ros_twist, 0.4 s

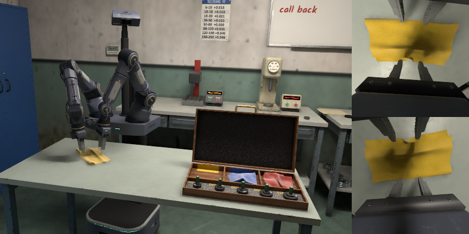R 494 25 49, -10 7 -99, 61 79 0, 42. L 405 91 50, 9 -7 -99, -61 -79 0, 42. Base. Camera 1759 1027 636, -91 -33 -24, -35 94 3

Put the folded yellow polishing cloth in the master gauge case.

right_twist: {linear: {x: -0.004, y: -0.001, z: -0.026}, angular: {x: 0.08, y: 0.10, z: 0.07}}
right_gripper: {position: 0.047}
left_twist: {linear: {x: 0.004, y: -0.005, z: -0.029}, angular: {x: -0.08, y: -0.09, z: 0.07}}
left_gripper: {position: 0.046}
cmd_vel: {linear: {x: 0.000, y: 0.000}, angular: {z: 0.000}}
